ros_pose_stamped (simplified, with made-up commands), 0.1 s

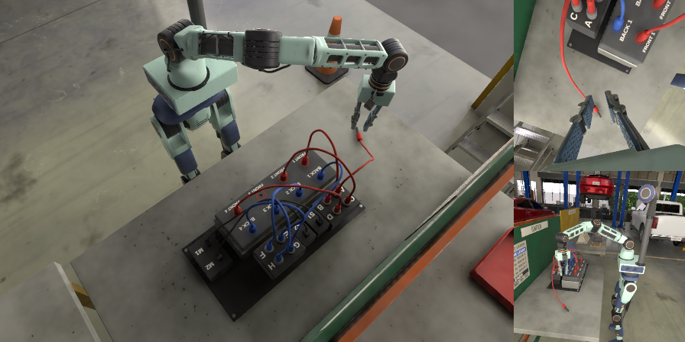R 548 340 241, 1 -7 -100, -77 -63 4, 29. Base. Camera 881 -370 1161, -39 31 -87, 63 78 -1
pose: {position: {x: 0.5475, y: 0.3403, z: 0.2408}, orientation: {x: 0.904, y: -0.427, z: 0.017, w: 0.031}}
gripper: {position: 0.0286}
base: {forward: 0.0000, left: 0.0000, turn_left: 0.000}

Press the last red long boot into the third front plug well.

pose: {position: {x: 0.5391, y: 0.3635, z: 0.2240}, orientation: {x: 0.918, y: -0.396, z: -0.032, w: -0.002}}
base: {forward: -0.0001, left: 0.0001, turn_left: 0.000}
